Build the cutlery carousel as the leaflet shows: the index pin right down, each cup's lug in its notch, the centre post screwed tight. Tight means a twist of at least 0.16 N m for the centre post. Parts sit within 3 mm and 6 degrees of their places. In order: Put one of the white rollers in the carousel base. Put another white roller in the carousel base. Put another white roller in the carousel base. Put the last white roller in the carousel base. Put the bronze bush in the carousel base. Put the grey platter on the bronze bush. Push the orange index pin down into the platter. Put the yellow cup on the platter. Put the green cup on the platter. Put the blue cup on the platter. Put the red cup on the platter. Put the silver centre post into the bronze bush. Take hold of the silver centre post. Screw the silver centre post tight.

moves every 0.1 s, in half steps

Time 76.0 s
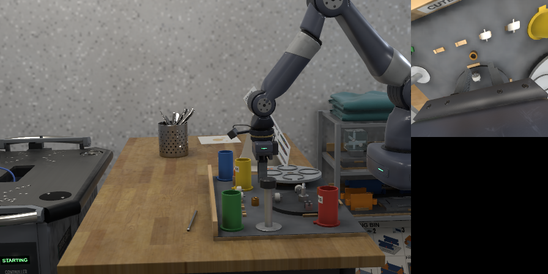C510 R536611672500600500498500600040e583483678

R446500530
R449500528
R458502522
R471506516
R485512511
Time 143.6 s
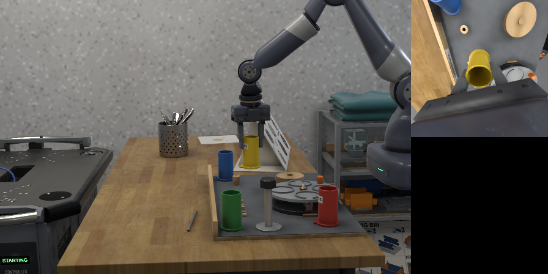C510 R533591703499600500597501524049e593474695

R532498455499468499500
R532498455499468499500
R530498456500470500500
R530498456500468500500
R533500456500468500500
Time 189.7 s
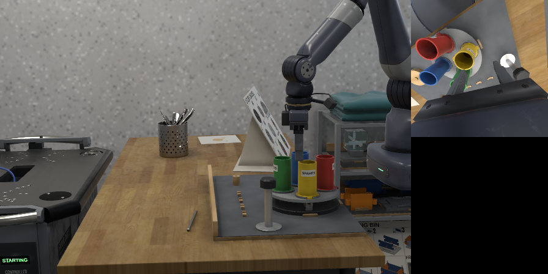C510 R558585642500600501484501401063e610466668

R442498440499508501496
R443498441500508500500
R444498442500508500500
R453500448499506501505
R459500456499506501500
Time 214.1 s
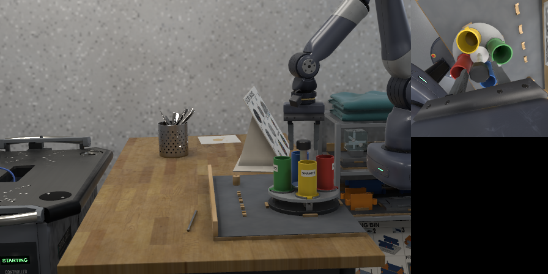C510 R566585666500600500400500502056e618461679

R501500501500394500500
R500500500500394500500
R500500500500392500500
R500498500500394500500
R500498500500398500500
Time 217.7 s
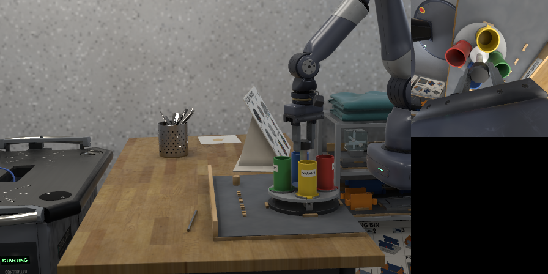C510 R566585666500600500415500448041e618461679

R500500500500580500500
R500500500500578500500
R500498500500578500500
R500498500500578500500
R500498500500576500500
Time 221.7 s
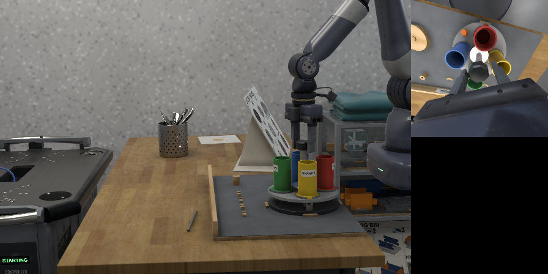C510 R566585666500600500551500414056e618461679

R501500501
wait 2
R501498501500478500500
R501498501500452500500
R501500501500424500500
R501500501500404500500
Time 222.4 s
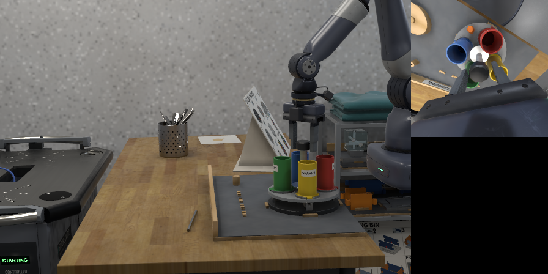C510 R566585666500600500577500436056e618461679

R501500501500396500500
R500498503500394500500
R500498503500396500500
R501500501500392500500
R503500500499392499500
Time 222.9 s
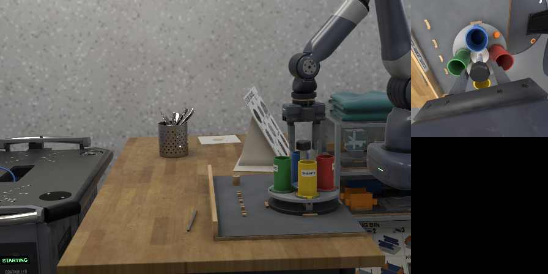C510 R566585667499600500596500530056e618461679

R501500501499394499500
R501498501500396500500
R501498501500396500500
R501500501500394500500
R501500501500394500500
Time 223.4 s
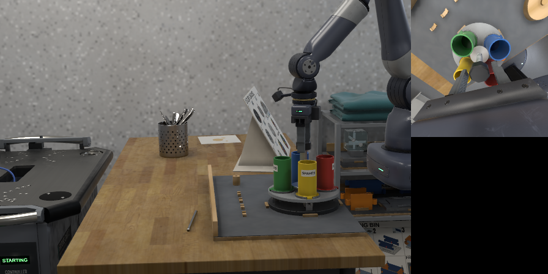C510 R566585666500600500526500597056e618461679

R501498501500394500500
R501498501500392500500
R501500501500394500500
R501500501500394500500
R500500500500394500500
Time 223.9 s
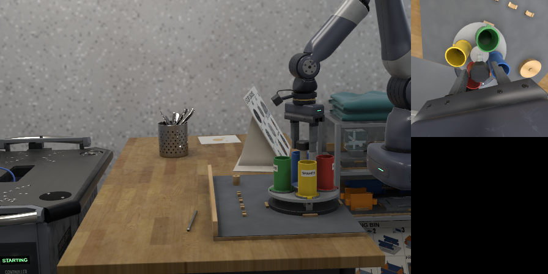C510 R566585666500600500433500574056e618461679

R499500501500394500500
R501500501500394500500
R501498501500392500500
R500498500500394500500
R500500500500394500500
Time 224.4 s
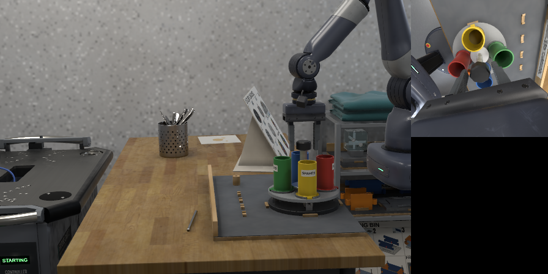C510 R566585666500600500402500482056e618461679

R501500501500394500500
R501500501500394500500
R500500503500392500500
R500500500500398500500
R500498500500418500500
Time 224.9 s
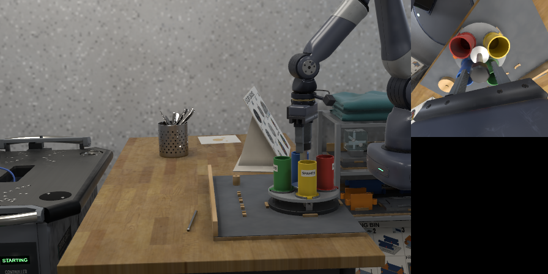C510 R566586666500600501462501408056e618461679

R501498501500442500500
R501498501499468501500
hold
hold
hold
R501500501500500500497
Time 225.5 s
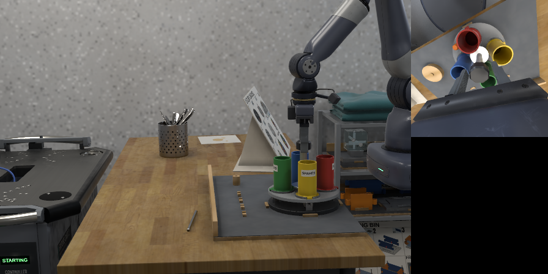C510 R566585666500600500489500401056e618461679

R501500501500500500497
R500500503500500500497
hold
R500498500500500500497
hold
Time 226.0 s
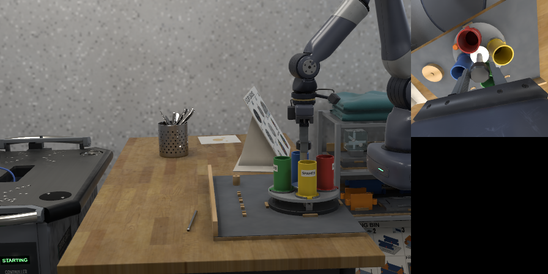C510 R566585666500600500489500401047e618461679

R501500501500500500497
R501500501
R501500501500500500497
hold
R500498500500500500497
hold
R500498500500500500497
R500498500500500500497
R500498500500500500497
R500498500500500500497
R500498500500500500497
R500498500500500500497
R500498500500500500497
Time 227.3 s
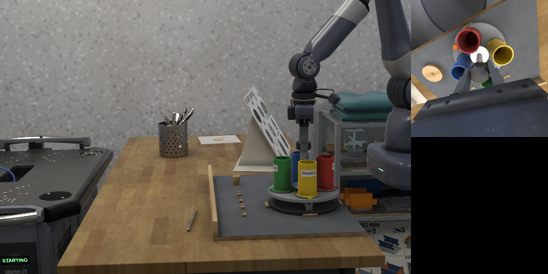C510 R566585666500600500489500401041e618461679

R500498500500510500497
R500500500500524500497
R500500500500544500497
R500500500500564500497
R500498500500576500500
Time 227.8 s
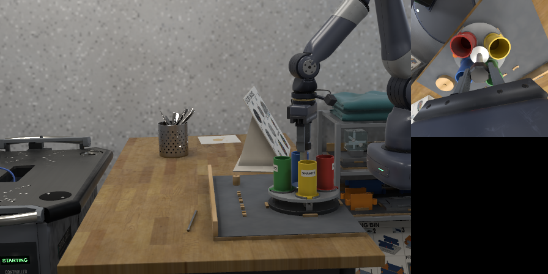C510 R566585666500600500452500412041e618461679

R501498501500578500500
R501498501500578500500
R501498501500578500500
R501498501500578500500
R501498501500578500500
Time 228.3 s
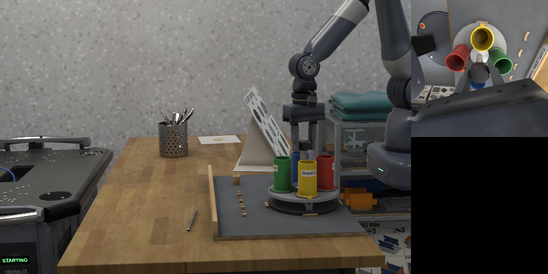C510 R566585666500600500405500468041e618461679

R501498501500578500500
R501498501500578500500
R503498500500578500500
R504500502500580500500
R504500502500578500500
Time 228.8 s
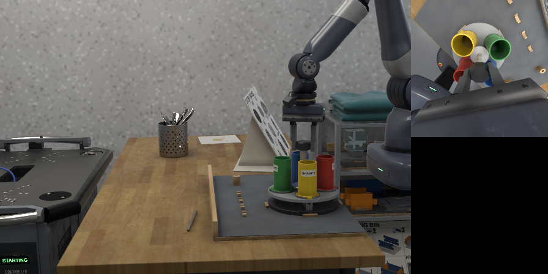C510 R566585666500600500409500541041e618461679

R503500503500576500500
R503500503500576500500
R504500502500578500500
R504500502500578500500
R504500502500578500500
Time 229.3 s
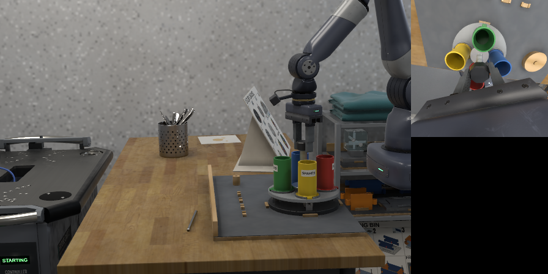C510 R566586666500600500460500591041e618461679

R504500502500578500500
R504500502500580500500
R504500502500580500500
R504500502500578500500
R504500502500578500500
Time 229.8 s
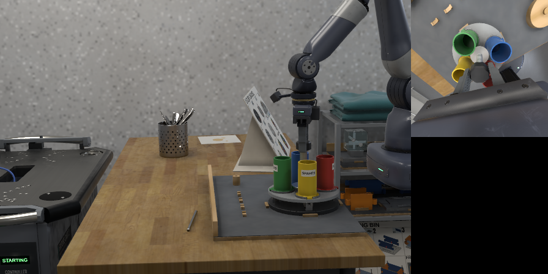C510 R566586667500600500532500595041e618461679

R504500502500578500500
R504500502500578500500
R503500500500578500500
R503500500500578500500
R503500500500578500500
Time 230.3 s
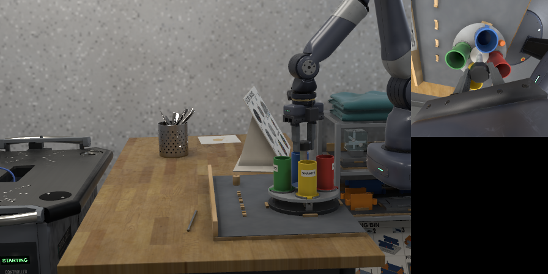C510 R566586667500600500588500548041e618461679

R503500500500578500500
R503500500500578500500
R503500500500578500497
R503500500500578500500
R503500500500576500500
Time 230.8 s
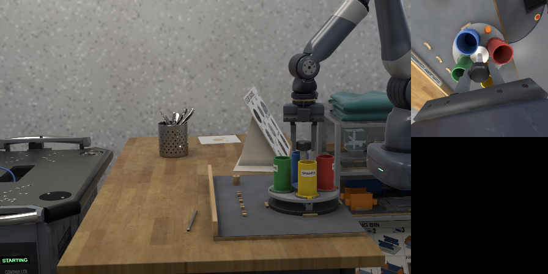C510 R566586667500600500597500476041e618461679

R501500499500578500500
R501500499500578500500
R500498500500578500500
R500498500500568500500
R500500500500554500500
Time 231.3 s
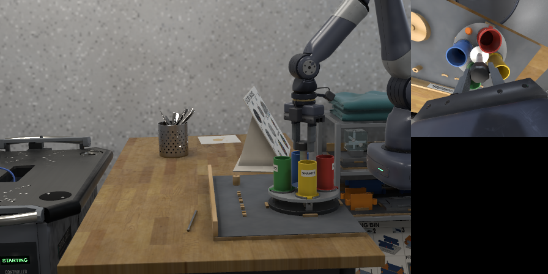C510 R566586667500600500560500420041e618461679

R500500500500534500500
R500498500500516500497
R500498500500504500497
hold
R500498500500498500497
R500498500500498500497
R500498500500500500497
R500498500500500500497
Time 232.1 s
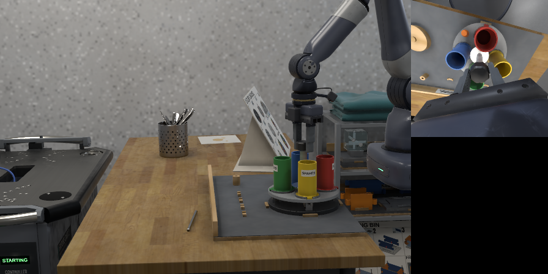C510 R566586667500600500550500414041e618461679

R500498500500500500497
R500498500500500500497
R500498500500500500515
hold
hold
R501500501
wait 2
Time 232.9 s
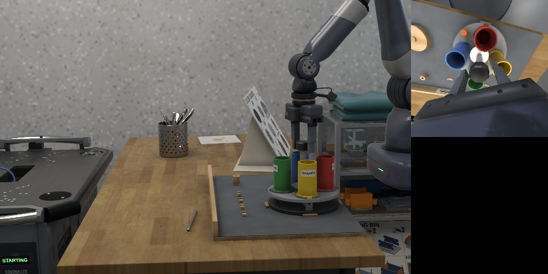C510 R566586666500600500550500414056e618461679

R501500501500476500500
R501500501500450500500
R501500501500424500500
R501500501500406500500
R501500501500396500500
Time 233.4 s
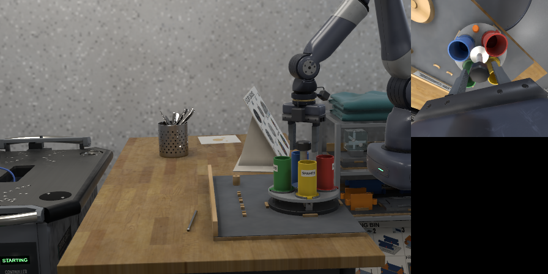C510 R566586667500600500587500451056e618461679

R501498501500392500500
R501498501500392500500
R501500501500394500500
R501500501500396500500
R501498501500394500500
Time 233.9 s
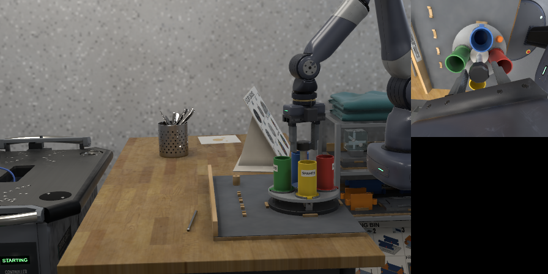C510 R566586667500600500588500548056e618461679

R501498501500394500500
R501500501499394499500
R500500500500394500500
R500500500500396500500
R501498501500392500500
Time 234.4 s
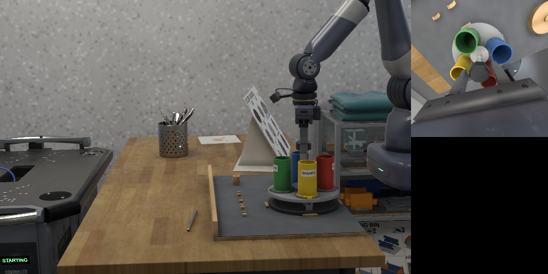C510 R566586666500600500506500600056e618461679

R501498501500394500500
R501500501500394500500
R501500501500394500500
R501498501500394500500
R500498500500394500500
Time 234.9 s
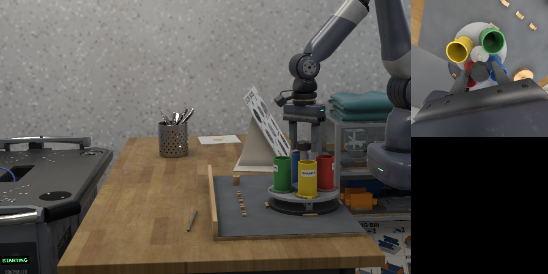C510 R566586666501600500419501559056e618461679

R500500500500394500500
R501500501500394500500
R501500501500394500500
R500500500500396500500
R500500500500394500500
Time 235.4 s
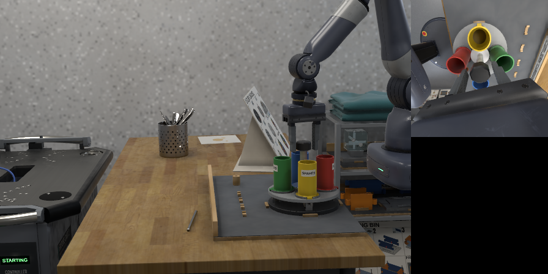C510 R566586666501600500407501462056e618461679

R500498500500396500500
R500498500499394501500
R500500500499396501500
R500500503500414500500
R501500501500442500500
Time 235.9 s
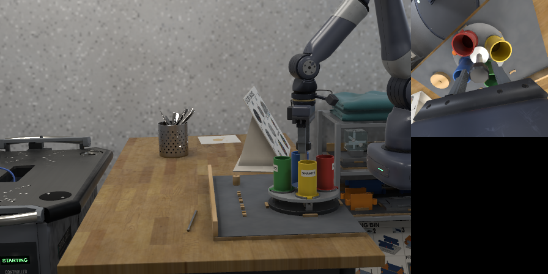C510 R566586666500600500475500403056e618461679

R501500501500470500500
R501498501500490500500
hold
hold
R500500500500500500497
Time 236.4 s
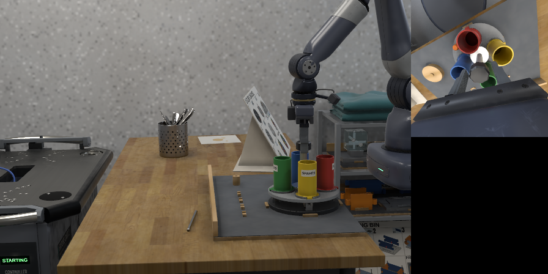C510 R566586666500600500489500401056e618461679

hold
R501500501500500500497
R501500501500500500497
R501500501500500500497
R501498501500500500497
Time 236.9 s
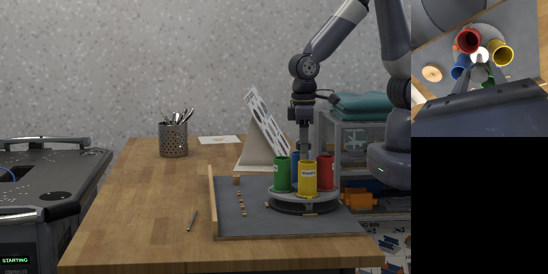C510 R566586666500600501489501401049e617461679

R501498501500500500497
R500500500499500501497
R500500500499500501497
R501500501500500500497
R501498501500500500497
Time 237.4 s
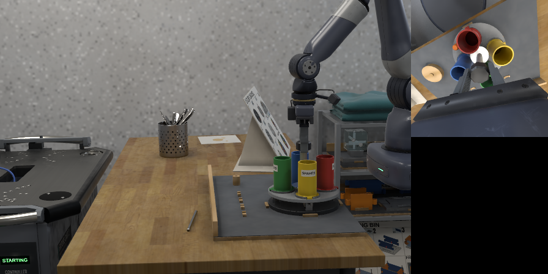C510 R566586666500600500489500401042e618461679

R500498500500500500497
hold
R500498500500500500497
R500498500500500500497
R500498500500500500497
R500498500500500500497
R500498500500500500497
R500498500500500500497
R500498500500504500497
R500498500500516500497
R500498500500534500497
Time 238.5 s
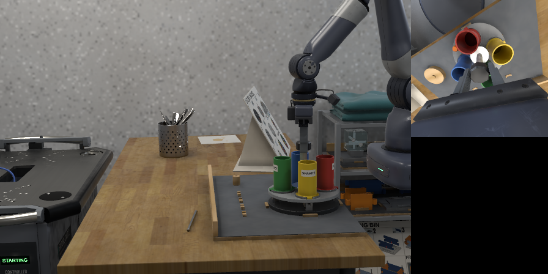C510 R566586666500600500480500402041e618461679

R500498500500554500497
R500498500500570500500
R501498501500576500500
R501498501500576500500
R501498501500578500500
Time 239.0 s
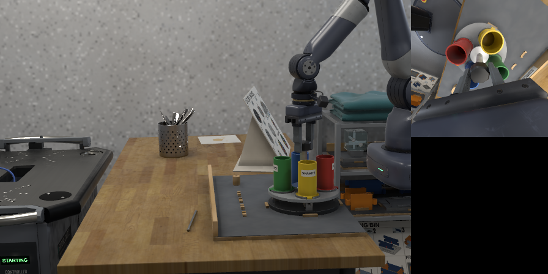C510 R566586666500600500423500436041e618461679

R501498501500580500500
R501498501500578500500
R501498501500576500500
R501498501500576500500
R501498501500578500500
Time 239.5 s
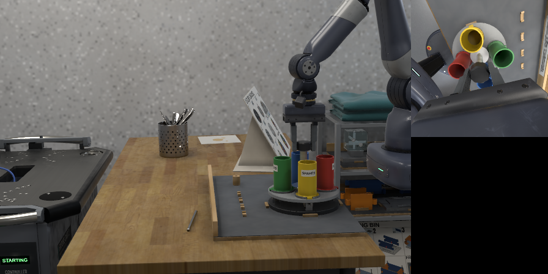C510 R566586666500600500400500504041e618461679

R503498503500578500500
R503498503500578500500
R503498503500578500500
R503498503500578500500
R503498503500578500500
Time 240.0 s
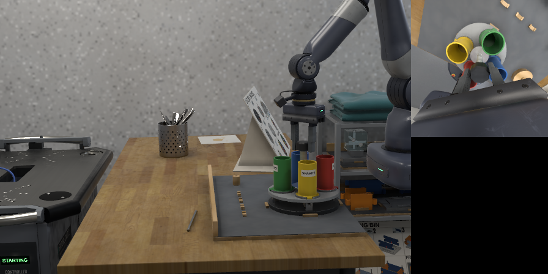C510 R566586666500600500429500571041e618461679

R504498502500576500500
R504498502500578500500
R504498502500580500500
R504498502500580500500
R504498502500578500500
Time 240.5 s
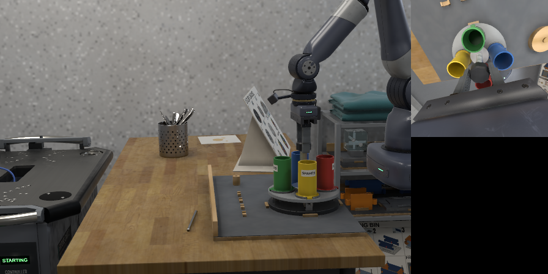C510 R566586666500600500496500600041e617461679

R504498502500576500500
R504498502500578500500
R504498502500578500500
R504498502500580500500
R504498502500578500500
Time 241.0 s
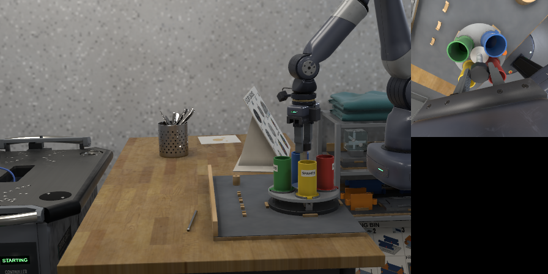C510 R566586667500600500565500576041e617461679

R504498502500578500500
R503498500500576500500
R503498500500578500500
R503498500500580500500
R503498500500578500500
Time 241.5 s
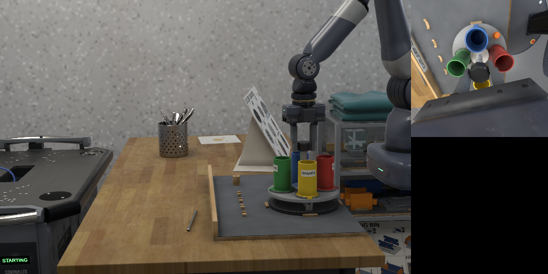C510 R566586667500600500599500513041e617461679

R503498500500578500500
R503498500500578500500
R501498499500578500500
R501498499500578500500
R501498499500578500500
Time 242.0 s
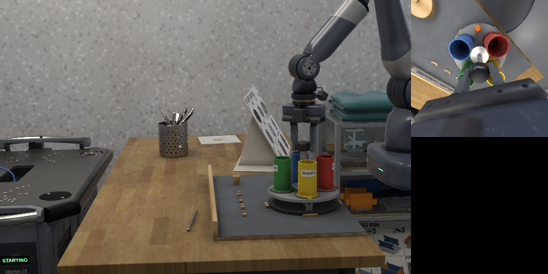C510 R566586667500600500582500442041e617461679

R500498500500576500500
R500498500500562500500
R500498500500544500500
R500498500500524500500
R500498500500508500497
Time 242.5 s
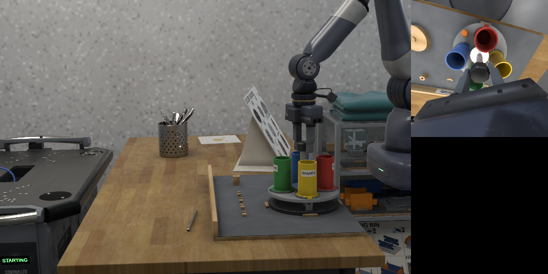C510 R566586667500600500550500414041e617461679

R500498500500500500497
R500498500500498500497
R500498500500500500497
R500498500500500500497
R500498500500498500497
R500498500500498500497
R500498500500500500497
R500498500500500500497
R500498500500500500515
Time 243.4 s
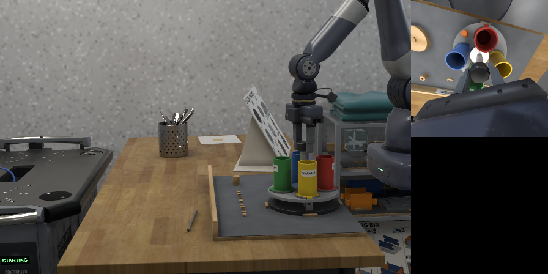C510 R566586667500600500551500414041e617461679

hold
hold
hold
hold
hold
R501500501500476500500
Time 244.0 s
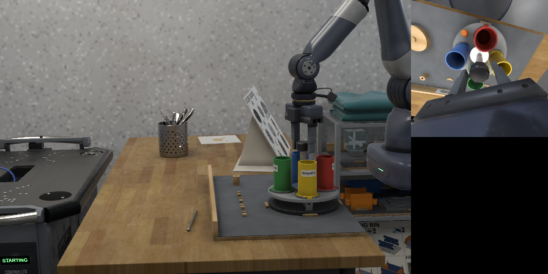C510 R566586666500600500551500414056e617461679

R501500501500450500500
R501500501500426500500
R501500501500406500500
R501498501500396500500
R501498501500394500500
